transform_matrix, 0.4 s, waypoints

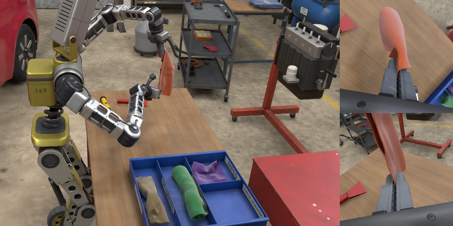R 498 88 224, 65 68 -34, 72 -69 0, 3. L 511 136 416, 27 9 -96, 50 -86 6, 3. Base. Camera 67 -1705 1130, 24 84 -49, 97 -23 7
right matrix: 0.236 0.720 0.653 0.498 0.243 -0.694 0.677 0.088 0.941 -0.001 -0.339 0.224; gripper: 0.003
left matrix: 0.823 0.499 0.273 0.511 0.495 -0.864 0.086 0.136 0.279 0.064 -0.958 0.416; gripper: 0.003
base: 0.000 0.000 0.000

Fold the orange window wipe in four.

right matrix: 0.240 0.708 0.664 0.498 0.239 -0.706 0.667 0.088 0.941 -0.001 -0.338 0.223; gripper: 0.006
left matrix: 0.828 0.490 0.273 0.511 0.486 -0.870 0.089 0.137 0.281 0.059 -0.958 0.416; gripper: 0.000
